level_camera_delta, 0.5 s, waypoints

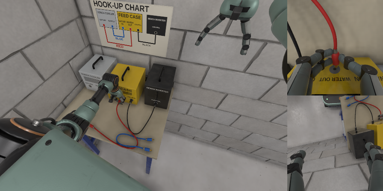R 268 231 425, 0 100 -1, -88 0 47, 126, tips 0 -75 146, 12 74 147, -12 74 147. L -172 724 558, 4 99 13, -94 0 35, 10, tips 0 15 144, 12 -12 146, -12 -12 146. Base. Camera 1603, 0 77 64, 100 0 0

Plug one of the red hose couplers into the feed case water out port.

R501500501500500500500 L507498514497502501490t500482492i500514494m500514494 B500500500
